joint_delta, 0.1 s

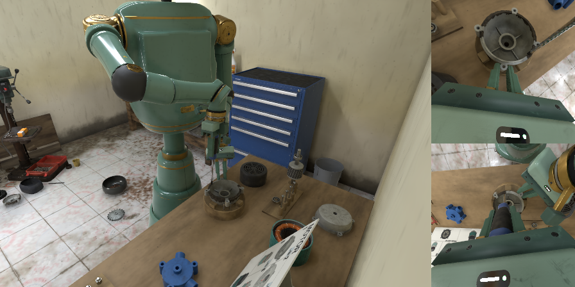R joints 75 9 -105 102 99 -100 -77, 328 -3 227, 6 -10 -99, -43 90 -12, 29. L joints -11 15 -41 104 5 -55 35, 312 49 84, 57 -30 -77, -47 -88 0, 15. Torso joints 519. Base. Camera 971 -456 676, -72 52 -47, 58 82 1

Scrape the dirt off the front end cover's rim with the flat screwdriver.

R493508493502484494417489 L499501501503501499500485 B500500500
